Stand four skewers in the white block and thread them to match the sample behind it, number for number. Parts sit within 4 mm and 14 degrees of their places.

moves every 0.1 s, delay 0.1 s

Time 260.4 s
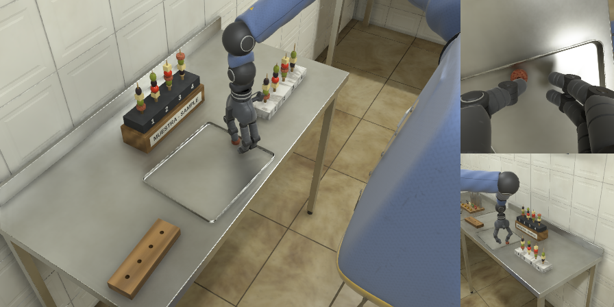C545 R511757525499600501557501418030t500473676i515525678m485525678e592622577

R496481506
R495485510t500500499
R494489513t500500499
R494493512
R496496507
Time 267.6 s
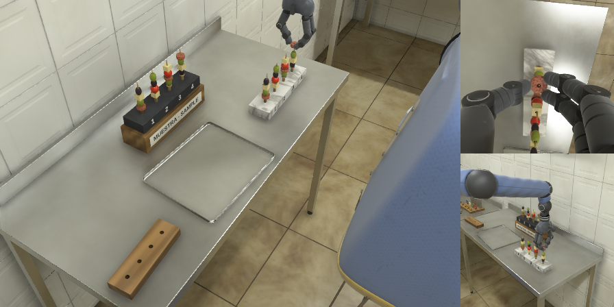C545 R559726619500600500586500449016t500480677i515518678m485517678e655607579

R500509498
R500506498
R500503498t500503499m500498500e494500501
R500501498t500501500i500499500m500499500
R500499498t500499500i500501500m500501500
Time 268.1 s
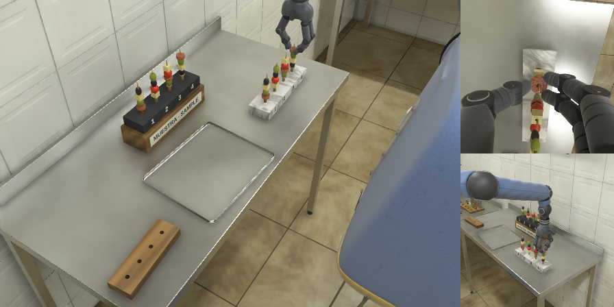C545 R558731619500600500586500449016t500480677i515518678m485517678e653608580

Rt500498500i500502500m500502500
Rt500496500i500504500m500504500
Rt500495500i500505500m500505500
Rt500495500i500505500m500506500
Rt500497500
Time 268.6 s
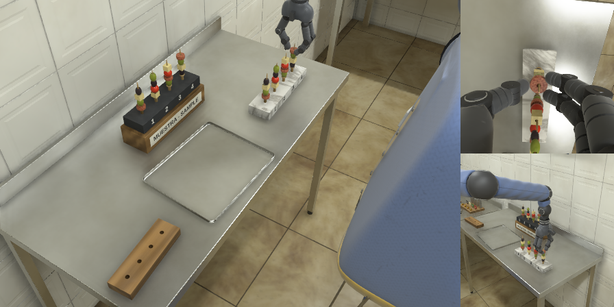C545 R558731619500600500586500449023t500476677i515522678m485521678e653608580

hold
hold
hold
hold
R500486498
R499473497
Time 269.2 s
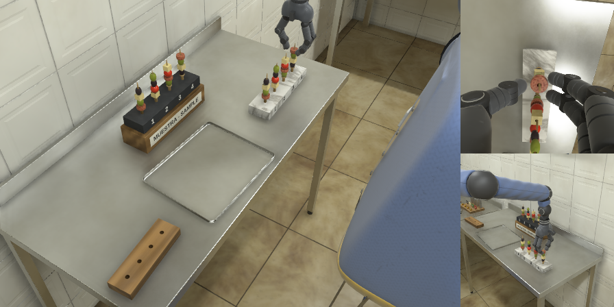C545 R559731619500600500586500449030t500473677i515525678m485525678e653608580

R494465488
R489465477
R483469466
R479475459e490490501
R479481460e487489501
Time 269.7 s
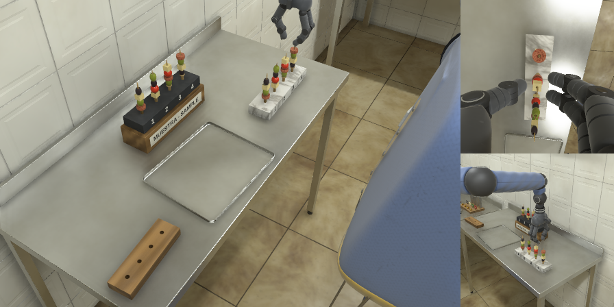C545 R553715609499600501586501449030t500473677i515525678m485525678e655604579

R481483464
R486487473e488491501
R491491482e490487500
R496495490e494491500
hold
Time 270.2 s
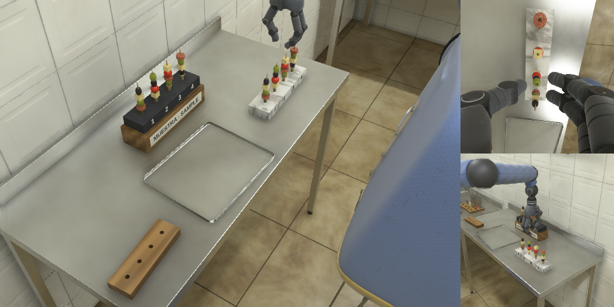C545 R546708595500600501586501449030t500473677i515525678m485525678e650597579

hold
hold
hold
hold
hold
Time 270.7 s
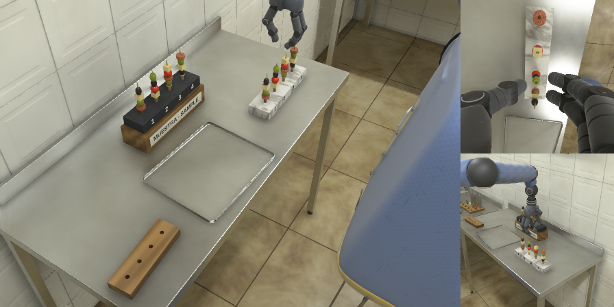C545 R546708595500600500586500449030t500473677i515525678m485525678e650597579

hold
hold
hold
hold
hold
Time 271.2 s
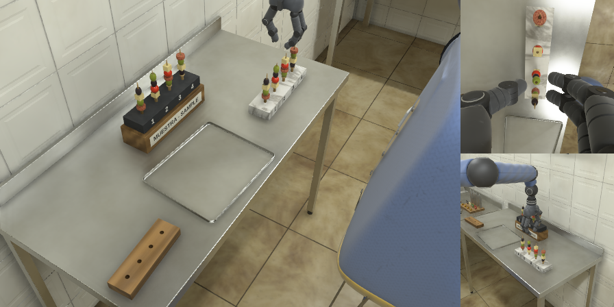C545 R546708595500600500586500449030t500473677i515525678m485525678e650597579

done
